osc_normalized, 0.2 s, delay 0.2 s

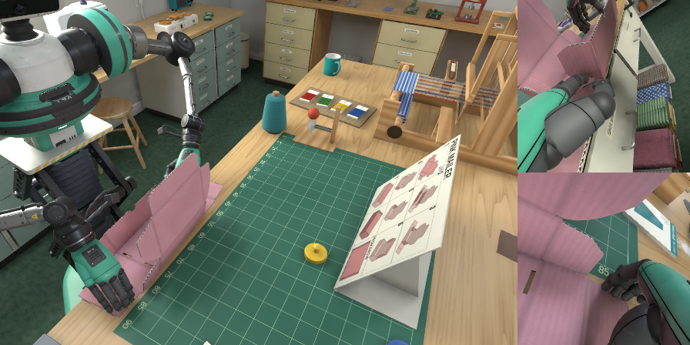R 452 -208 896, 0 0 -100, 99 -15 0, 77, tips 13 2 125, 21 94 125, 4 94 124, -12 95 121, -28 96 106. L 324 161 854, 12 -23 -97, -46 85 -26, 45, tips 53 -88 74, 27 -143 98, 4 -153 102, -18 -145 98, -40 -122 87. Base. Camera 949 -414 1615, -39 66 -64, 85 53 3

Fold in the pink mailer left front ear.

[0.000, 0.000, 0.000, 0.000, 0.000, 0.000, -0.63, 0.000, 0.000, 0.000, 0.000, 0.000, 0.000, 0.000, 0.000, 0.000, 0.000, 0.000, 0.000, 0.000, 0.000, 0.000, 0.009, -0.033, -0.003, 0.000, 0.000, 0.000, 0.05, 0.000, 0.000, 0.000, 0.000, 0.000, 0.000, 0.000, 0.000, 0.000, 0.000, 0.000, 0.000, 0.000, 0.000, 0.000, 0.000, 0.000, 0.000]
